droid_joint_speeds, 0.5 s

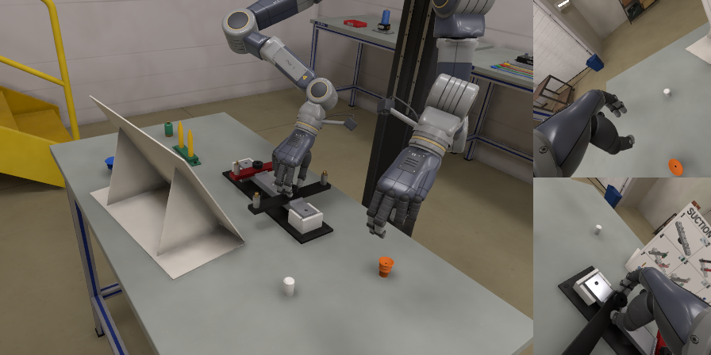R joints 5 58 -116 91 15 -69 98, 377 75 83, 0 0 -100, 95 30 0, 37, tips 15 21 124, 24 73 125, 6 72 125, -10 41 65, -21 39 60. L joints 70 12 -36 109 18 -82 -15, 422 398 195, 0 0 -100, -97 -24 0, 44, tips 15 -17 124, 23 -76 126, 6 -76 125, -10 -40 66, -21 -39 59. Torso joints 771. Base. Camera 962 791 635, -50 -71 -50, -83 55 5

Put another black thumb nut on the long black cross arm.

[-0.12, 0.82, -0.76, -0.22, 0.42, 2.02, -1.05, 0.61, 0.000, 0.000, 0.000, 0.000, 0.000, 0.000, 0.000, 0.000, 0.000, 0.000, -0.003, 0.002, 0.000, 0.000, 0.000, 0.00, 0.00, 0.00, 0.01, 0.00, -0.01, 0.00, 0.54, 0.000, 0.000, 0.000, 0.000, 0.000, 0.000, 0.000, 0.000, 0.000, 0.000, 0.000, 0.000, 0.000, 0.000, 0.000, -0.002, 0.000, 0.000, 0.000]
